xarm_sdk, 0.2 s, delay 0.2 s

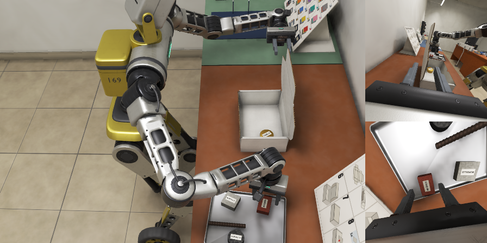R 429 -352 57, -1 0 -100, -97 23 1, 61. L 519 229 201, 1 -100 -9, -100 -1 -1, 40. Base. Camera 298 -1066 1221, -11 67 -74, 99 8 -7
right.set_servo_cartesian([429.2, -352.4, 56.6, 179.6, 0.0, -103.4])
right.set_gripper_position(474)
left.set_servo_cartesian([518.9, 228.5, 201.5, -172.8, -85.1, -96.8])
left.set_gripper_position(313)
base.move(0.0, 0.0, 0.0)

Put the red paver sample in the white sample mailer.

right.set_servo_cartesian([428.6, -354.1, 22.7, 180.1, -0.2, -103.5])
left.set_servo_cartesian([518.7, 228.6, 201.1, -172.6, -85.1, -97.1])
